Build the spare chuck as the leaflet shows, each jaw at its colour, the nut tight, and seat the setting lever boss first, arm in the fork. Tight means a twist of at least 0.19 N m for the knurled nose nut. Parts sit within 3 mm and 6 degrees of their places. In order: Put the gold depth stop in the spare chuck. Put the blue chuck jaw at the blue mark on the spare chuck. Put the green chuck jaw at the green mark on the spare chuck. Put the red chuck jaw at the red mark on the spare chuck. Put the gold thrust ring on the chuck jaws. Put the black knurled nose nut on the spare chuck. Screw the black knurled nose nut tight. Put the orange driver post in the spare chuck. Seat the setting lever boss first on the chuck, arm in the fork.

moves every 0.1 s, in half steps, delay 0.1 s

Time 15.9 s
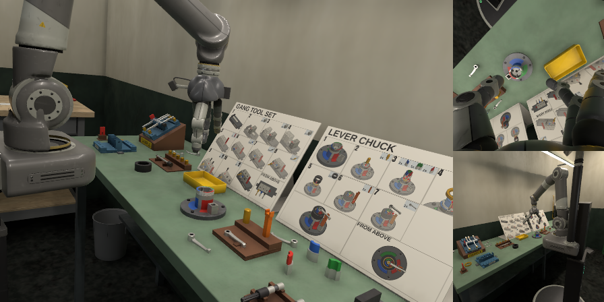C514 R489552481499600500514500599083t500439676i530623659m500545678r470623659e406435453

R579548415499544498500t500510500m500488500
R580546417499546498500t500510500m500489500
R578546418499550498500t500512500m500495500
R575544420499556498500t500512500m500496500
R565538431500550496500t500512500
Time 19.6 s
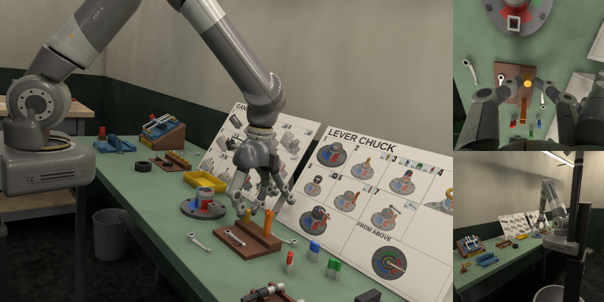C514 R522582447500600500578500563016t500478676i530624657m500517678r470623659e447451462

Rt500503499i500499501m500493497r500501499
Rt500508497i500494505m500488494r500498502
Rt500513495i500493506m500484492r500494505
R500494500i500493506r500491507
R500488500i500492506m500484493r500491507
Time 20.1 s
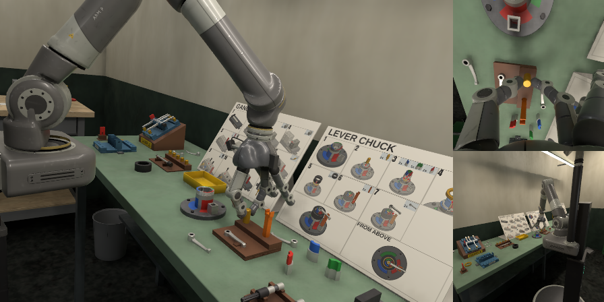C514 R522583447500600500578500563012t500479676i530620661m500514678r470620661e447451462

R500476500i500492506r500494505
R500468500i500492506r500497502
R500468500i500492505
R500478500i500492505r500497501
R500488500
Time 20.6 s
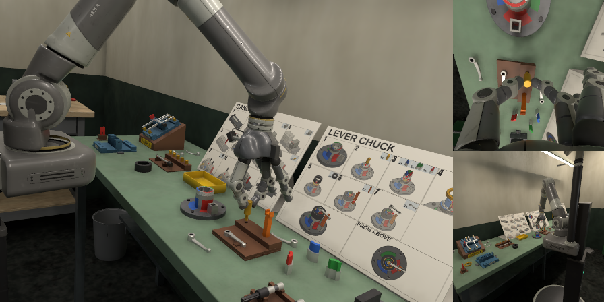C514 R522576447500600500578500563011t500479675i530609669m500514678r470609670e444448461

Ri500494503r500496502
Rr500493504
Ri500496502r500492504
Ri500496502
hold
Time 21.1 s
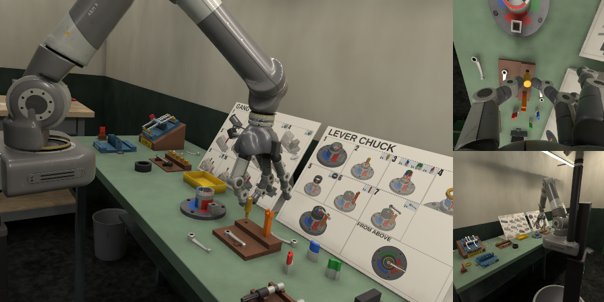C514 R522575447500600500578500563011t500479675i530600674m500514678r470601674e443448461

Ri500496501r500496502
hold
Ri500497501
R498490501500502500500
R494478506500508500500
R483468518500522500500
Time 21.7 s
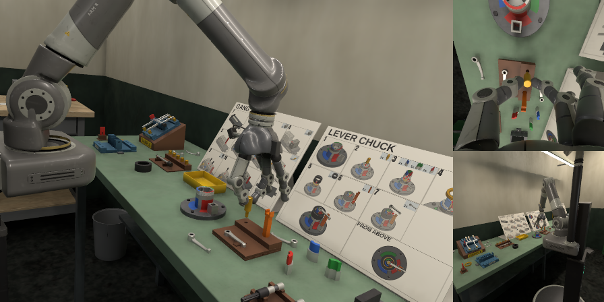C514 R522574447500600500578500562011t500479675i530595676m500514678r470595676e442448461

R471462532500536500500
R454460550500550500500
R436464564502558499500
R425474565499558498500
R423484562500558500500
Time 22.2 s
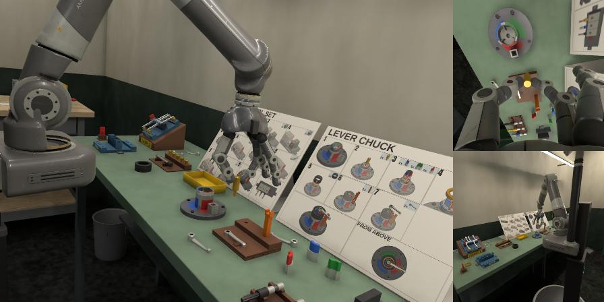C514 R512564458501600501596499529011t500479675i530594676m500514678r470595677e428441462

R436498552500554500500
R449510539500546500500
R465516524501528502500
R481516512501512502500
R495512503
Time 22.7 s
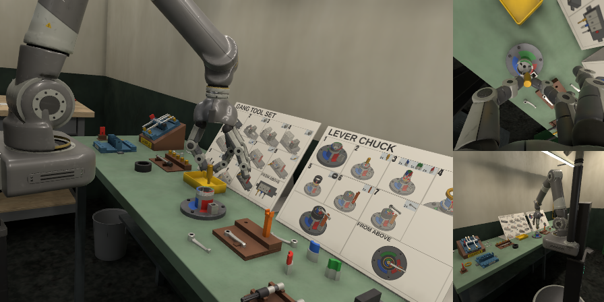C514 R495564471502600500599498485011t500479675i530594676m500514678r470595677e415437459

hold
hold
hold
hold
R498506504
R496516505
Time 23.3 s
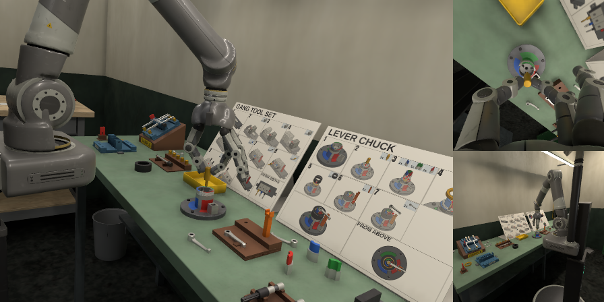C514 R495566471502600500599498483011t500479675i530594676m500514678r470595677e415437460

R496524505
R498528501
R500532500
R500530500
R500522500
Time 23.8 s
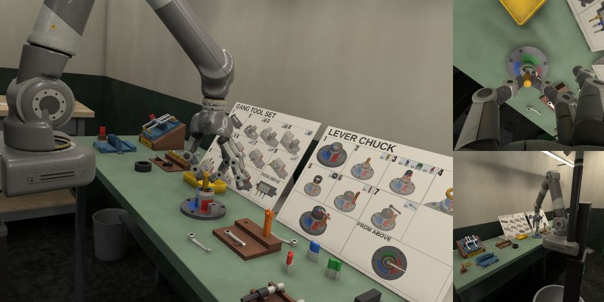C514 R494572472502600500599498483011t500479675i530594676m500514678r470595677e419439463

R499514498
R499508498
hold
hold
hold
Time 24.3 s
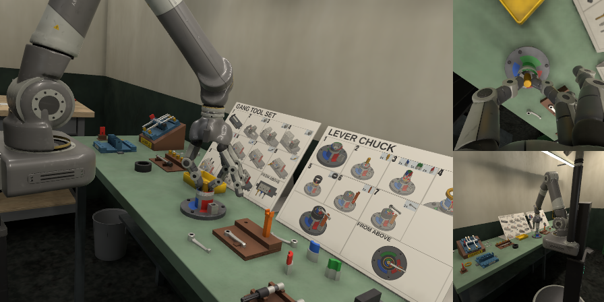C514 R494577472502600500599498483011t500479675i530594676m500514678r470595677e421440465

hold
Rt500506498m500492497
R500498500t500499500m500499500
R500496500t500498500m500501500
R500494500t500497500m500502500
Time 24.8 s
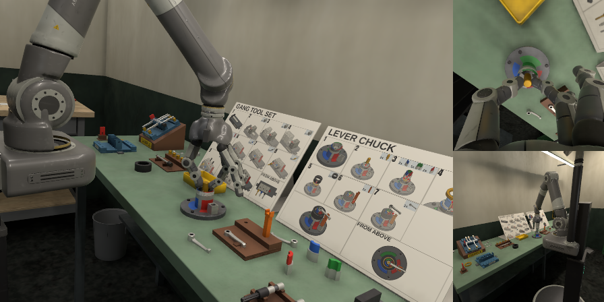C514 R494577472502600500599498483014t500478675i530594676m500515678r470595677e421440465

R500490500t500497500m500503500
R500482500t500495500i500509496m500508500r500509496
R500470500499502498500t500497500i500517491r500517491
R503462498499506498500t500499500i500520488r500518489
R514464489500518500500i500516489r500515490
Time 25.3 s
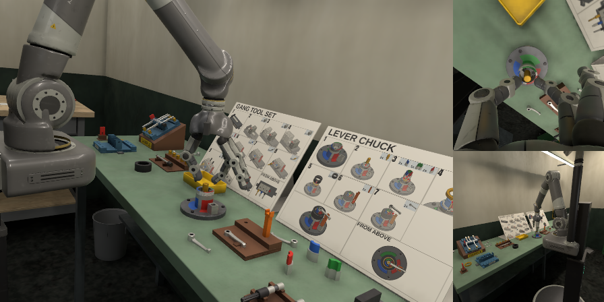C514 R494571472503600499598497482026t500473676i530605671m500522678r470606671e418438463

R528470480500536500500i500515489r500513491
R542476469500554500500r500511491
R555482459500568500500i500507494r500507494
R565488450497574499500r500504496
R574492445497574499500r500503497
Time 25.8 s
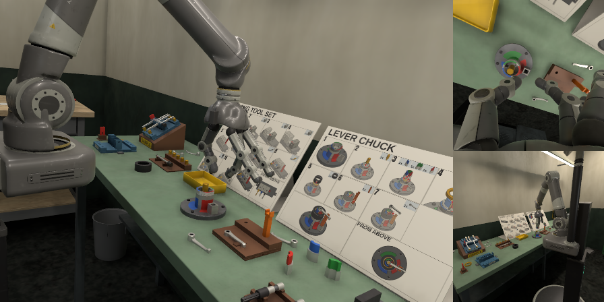C514 R505564464502600498579497439027t500474676i530623658m500524678r470620661e420439463

R577496442498572497500e563532541
R578500437498570497500e569538539
R580504439496568498500i500501500r500503497e577544532
R582508435496568498500r500503497
R580512436496568498500r500503497
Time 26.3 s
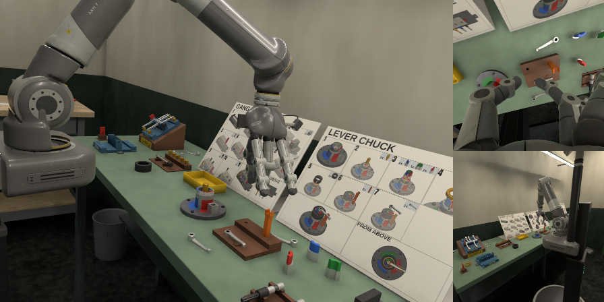C514 R527564447500600494522494403027t500474676i530625656m500524678r470618663e439449473

R578516437496568498500r500503497
R576520441497570499500r500504496
R572522441497572499500
R565528445497572499500r500506495
R556532451497570499500
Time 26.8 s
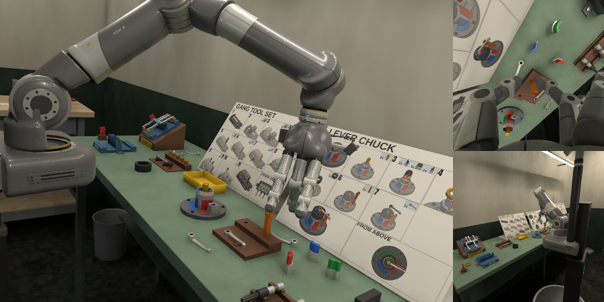C514 R548569430495600492455491411027t500474676i530625657m500524678r470615665e464468476

R544538461497556499500
R534540472499538498500r500505496
R518532484499518498500r500505496
R506522491499504498500r500505496
R502512499r500505496
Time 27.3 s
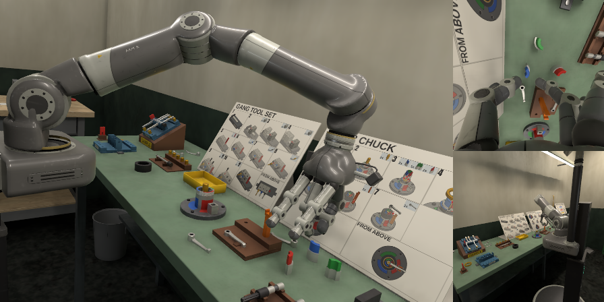C514 R557579422491599493425489435027t500474676i530625657m500524678r470621660e478486470

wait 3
Rr500502498
hold
hold
R499506498500502500500t500501500m500497499r500502498
R501512497t500508498i500497502m500487496r500499500
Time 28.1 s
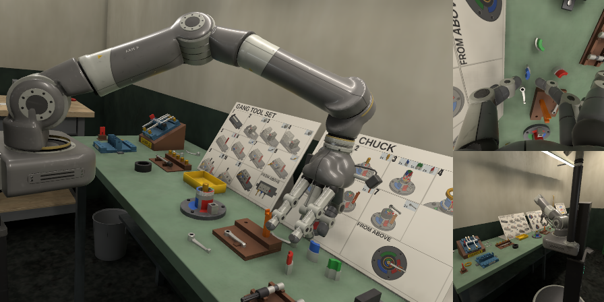C514 R558580422492599493425490435027t500474676i530625657m500524678r470623659e478486471

R501520494499502498500t500502500i500499500m500496499r500502498
R501524494t500509497i500497502m500487495r500500499
R501520497t500499501i500502498m500504502r500505495
R502514499t500503499i500500501m500496499r500504497
Rt500497502i500502498m500507504
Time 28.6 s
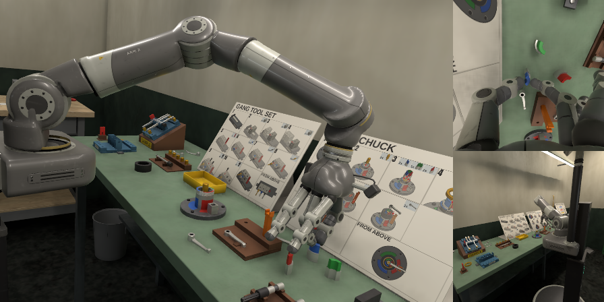C514 R558585421492599493424490436010t500480674i530622658m500513675r470618662e479488471

R498502501i500501499m500505502r500505496
Rr500503497
hold
Rr500502498
Rr500504496
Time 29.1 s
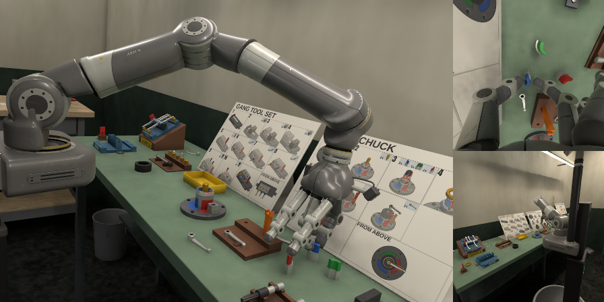C514 R558586421493599493424490436019t500477676i530624657m500520678r470622659e479489471

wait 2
Rt500505500m500495500r500503498
hold
Rt500505500m500495500
Rt500505500m500495500
Rt500505500m500495500
Rt500505500m500495500
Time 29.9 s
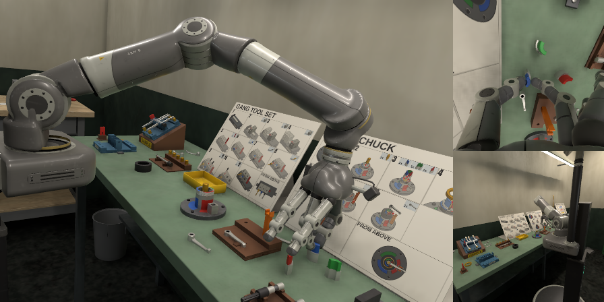C514 R558586421493599493424490436009t500482676i530624657m500515678r470624657e479489471

Rt500502500m500498500
Rt500503498i500499501m500494497r500499501
Rt500506497i500495504m500488495r500493506
Rt500509496i500493506m500485493
R500498500t500508497i500492506m500488495r500492506
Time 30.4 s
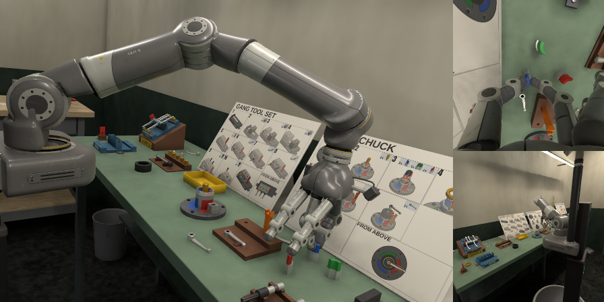C514 R558586421493599493424490436004t500485676i530623658m500512678r470623658e479489471

R500494500t500505498i500492506m500493497r500492506
R500486500t500504499i500492506m500495498r500492506
R500478500i500492505r500492505
R500476500i500492505r500492505
R500480500t500504498i500492505m500494497r500492505
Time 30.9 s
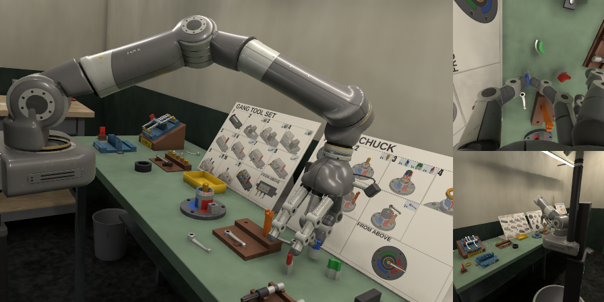C514 R558583421493599493424490436004t500485676i530611667m500512678r470611668e479488471

R500486500t500505498m500492497r500492505
Rt500506497i500494504m500490496r500492504
Rt500507497i500492504m500489496r500494503
Rt500508497i500492504m500488495r500495502
Rt500509496m500486494r500496502
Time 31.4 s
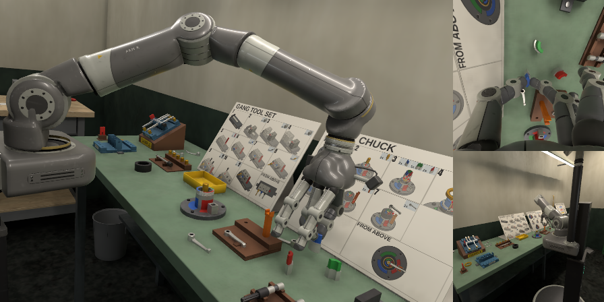C514 R558580421493599493424490436003t500485676i530601673m500512678r470599674e478486470

hold
Ri500498501
hold
hold
R498490501500502500500
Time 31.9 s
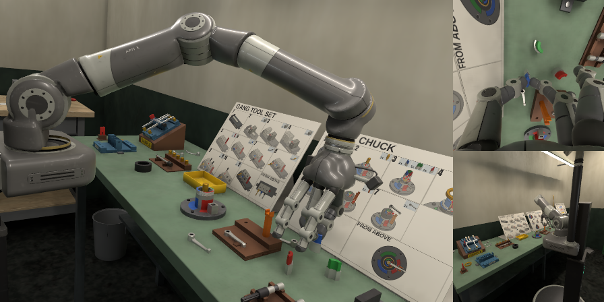C514 R558580421493599493424490436002t500486675i530595676m500512678r470595676e478486470

R494478506
R483466518500506500500
R469456533500512500500
R450452552500518500500
R435452566501522502500
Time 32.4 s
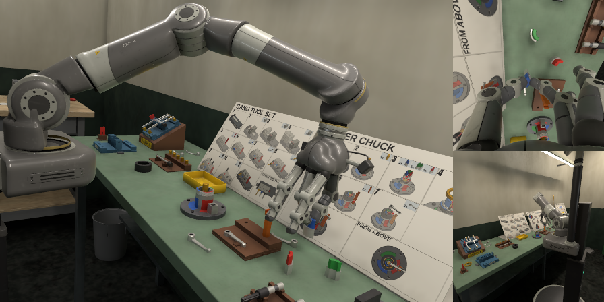C514 R553572426493600494419490442002t500486675i530595676m500512678r470595676e474481474

R426456574501522502500
R422462575501522502500
R416466576499522503500
R414470577499520503500
R413474576499520503500
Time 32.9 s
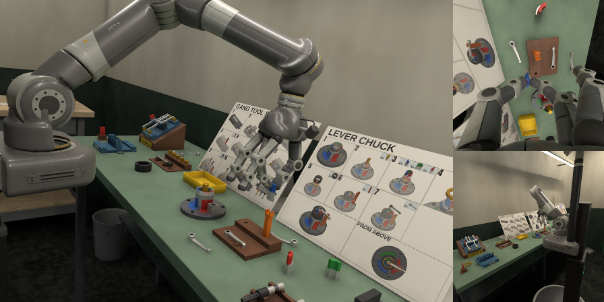C514 R534562444492600496410491458002t500486675i530595676m500512678r470595676e454466489

R410476571499522503500
R409480569500524504500
R408484564502524503500
R409492559501524502500e411472516
R411500551499524503500e413472505
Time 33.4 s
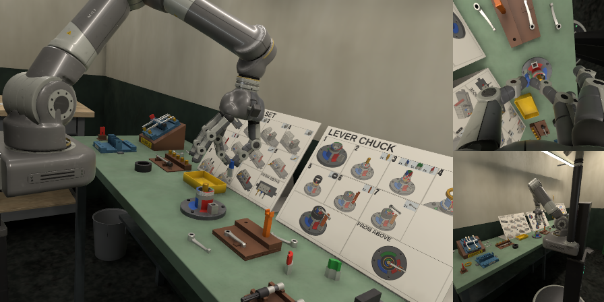C514 R506556465492600498402492481002t500486675i530595676m500512678r470595676e427455499

R426512537499518503500e435480498
R444524521499510503500
R468526508
R488522503
R497514499
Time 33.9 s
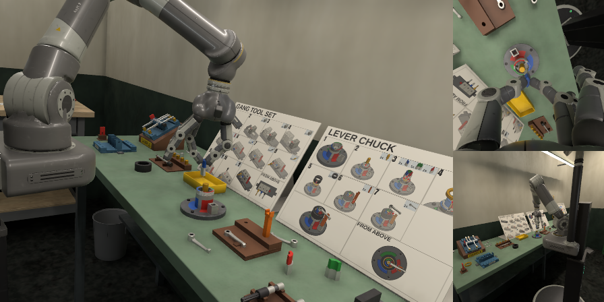C514 R491561472491600499401491492002t500486675i530595676m500512678r470595676e411451500

hold
hold
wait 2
R500502500
R499508498501500497500
R499514498
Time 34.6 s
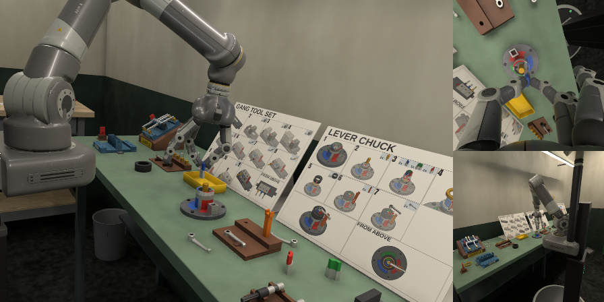C514 R491562472490600499401490492002t500486675i530595676m500512678r470595676e412452501

R499520498
R502524499
R502526499
R502524499
R500522500
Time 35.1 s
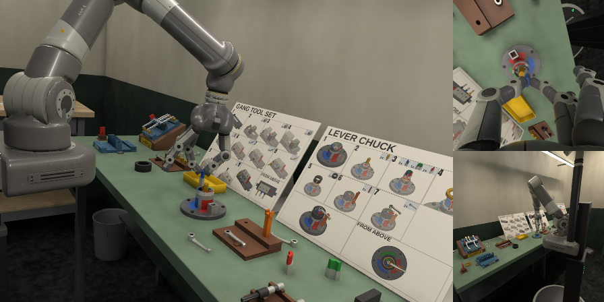C514 R491568472491600499401491492002t500486675i530595676m500512678r470595676e414453503

R500518500
R500512500
R500506500
hold
hold
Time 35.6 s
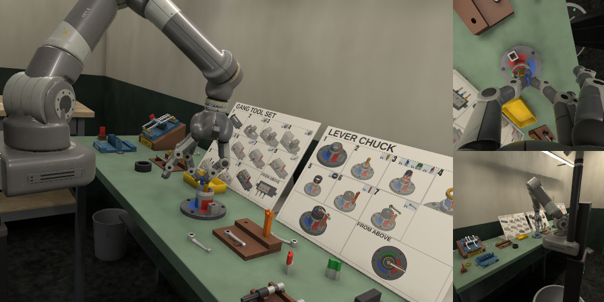C514 R491572472492600499401492492002t500486675i530595676m500512678r470595676e417455504

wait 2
Rt500504498m500493497
R500498500t500500499m500499500
R500496500t500498500m500501500
R500496500t500497500m500503500
R500490500t500497500m500504500
R502482499t500494500i500508496m500507500r500508496
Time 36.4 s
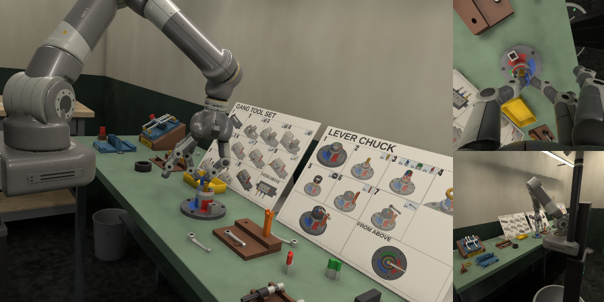C514 R491572472492600499401492492007t500483675i530595676m500514678r470595676e416455504

R507474493500498500500i500519490r500517491
R515470483500492500500i500520488r500520488
R535474466500480500500i500516489r500516489
R555480449500468500500i500510492r500514489
R570488435500462500500i500510492r500510492
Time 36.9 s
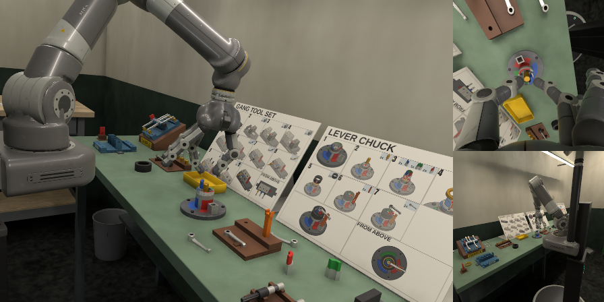C514 R496565466492600498402492481019t500478675i530616664m500520678r470615664e418453500

R578494428500462500500
R580498424500466500500r500503497
R582502423500468500500i500502498
R585506421499468498500r500501499
R588510419499468498500
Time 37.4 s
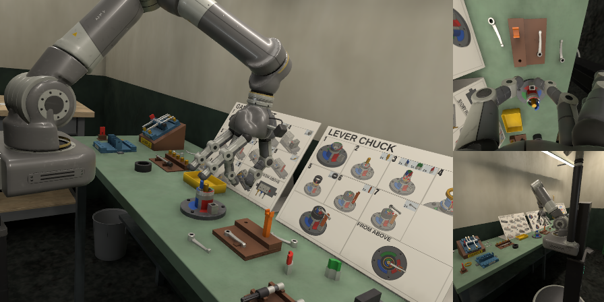C514 R518564446491600496415490449019t500478675i530624658m500520678r470624657e440456490

R588512419499468498500
R588514419501470497500
R590518421501468497500
R590520421499466498500
R586524423499466498500
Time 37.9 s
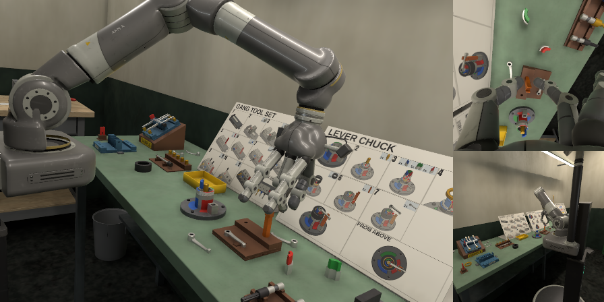C514 R543568424492599493435490425019t500478675i530624657m500520678r470624657e464468475

R583530425500464496500
R571534437500470496500
R557536452501478497500
R537534472501488497500
R518528487498496497500
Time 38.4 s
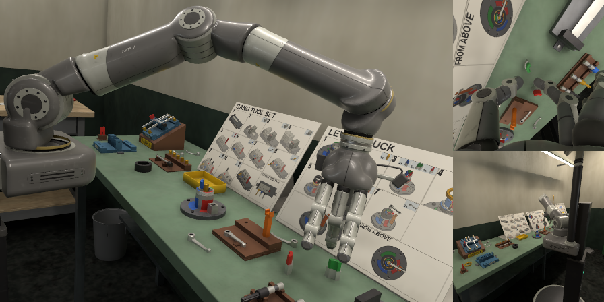C514 R563576406494599491457490410019t500478675i530624657m500520678r470624657e480485457

R506516499
hold
hold
hold
hold
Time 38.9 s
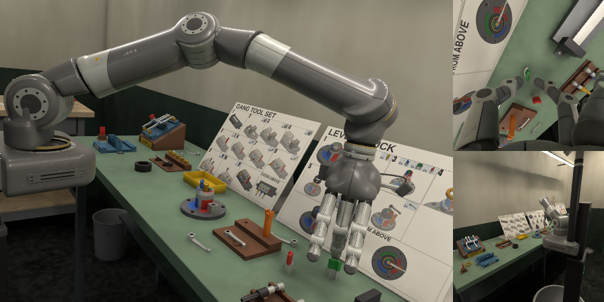C514 R564579405495599491458490410019t500478675i530624657m500520678r470624657e482488456

R502506499
R502512499
R502522499
R500526500
R499522498
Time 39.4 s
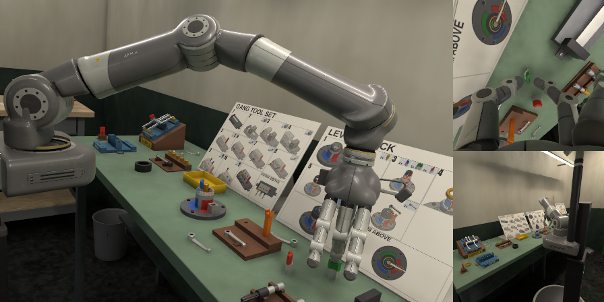C514 R564583405495599491458490410019t500478675i530624657m500520678r470624657e482489456

R500514500
R500506500
hold
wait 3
Rt500504501m500495500
hold
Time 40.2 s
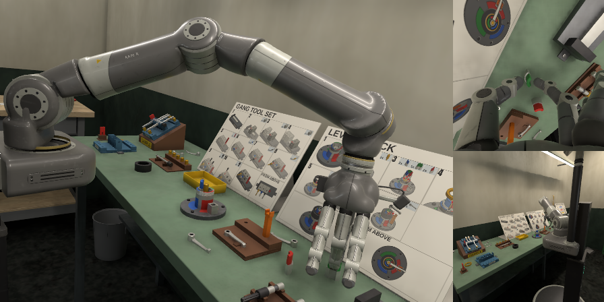C514 R564585405496599491458490410019t500478675i530624657m500520678r470624657e483491456

Rt500504500m500495500
Rt500506500m500494500
Rt500506500m500494500
Rm500494500
Rt500501500m500497500
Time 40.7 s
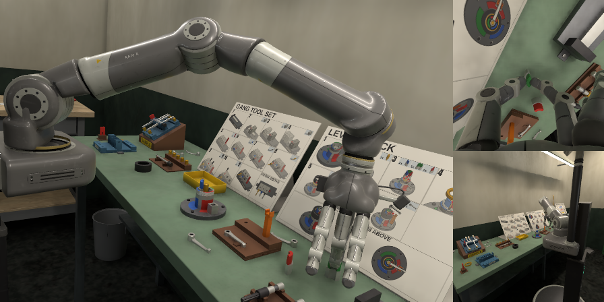C514 R564585405496599491458490410006t500484676i530624657m500513679r470624657e483491456

Rt500503498i500499501m500494497r500499501
Rt500507496i500494505m500488494r500495504
Rt500510495i500493506m500485492r500493506
R500498500i500492506m500486494r500492506
R500494500t500508497i500492506m500488495r500492506
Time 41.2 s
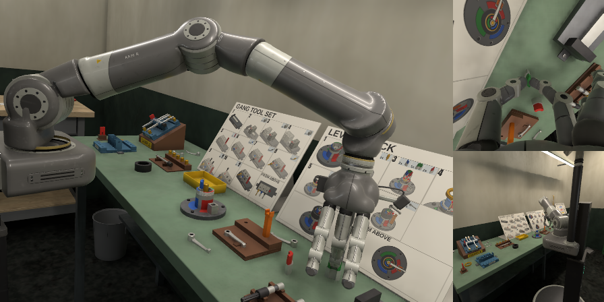C514 R564585405496599491458490410002t500485675i530620660m500511678r470621660e483491456

R500486500t500505498i500492506m500493497r500492506
R498478501t500504499i500492505m500494498r500492505
R498476501i500492505r500492505
R500480500i500492505m500493497r500492505
R500486500t500506498i500493504m500491496r500494504
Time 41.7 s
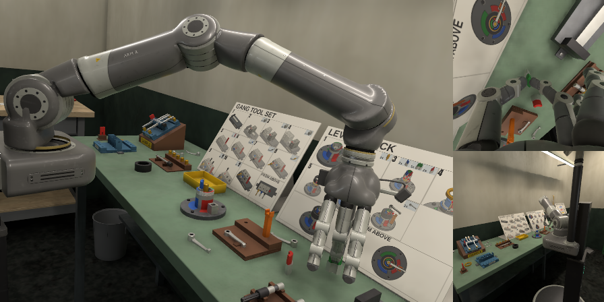C514 R564582405496599490457490410003t500485676i530608669m500511678r470609668e482489456

R500494500t500507497i500492504m500489495r500494504
Rt500508497i500492504m500488495r500493504
Rt500509497i500494503m500487495r500492504
Rt500509496i500496502m500486494
Ri500497502r500496502
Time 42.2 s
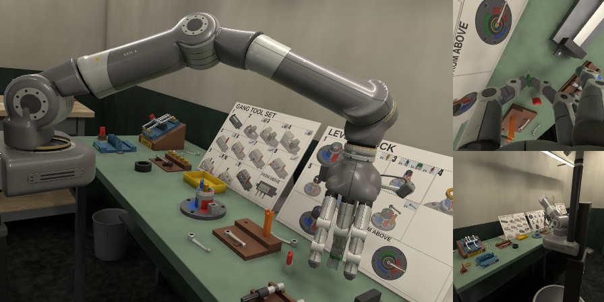C514 R564580405496599491457490410002t500486676i530598675m500511678r470599674e482488456

hold
hold
R498490501
R495478503
R485462514502502499500
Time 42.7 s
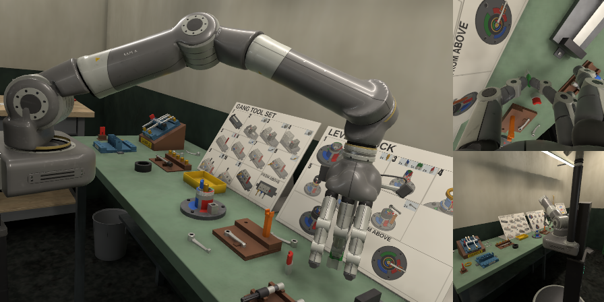C514 R564579405496599491457490410002t500486675i530595676m500511678r470595676e482488456

R473450529
R453444546
R438446562500502500500
R428452573
R421458578499502503500
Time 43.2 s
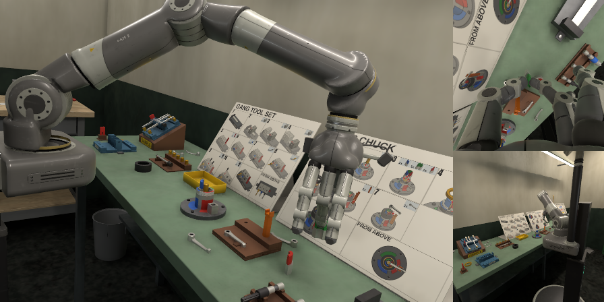C514 R556568413497600491456491410001t500486675i530595676m500511678r470595676e471473465

R420464580
R419468581501504502500
R419472581
R417476582
R418480584500502504500e414460525
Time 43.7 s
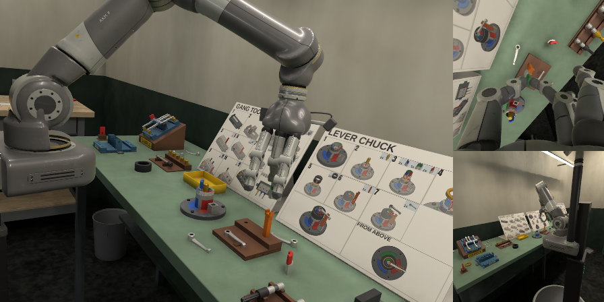C514 R532557437498600492454492412001t500486675i530595676m500511678r470595676e448455477

R418484584e415462518
R418490584501502502500e413464505
R418494584501502502500e416466494
R420502583501502502500
R426512577501502502500
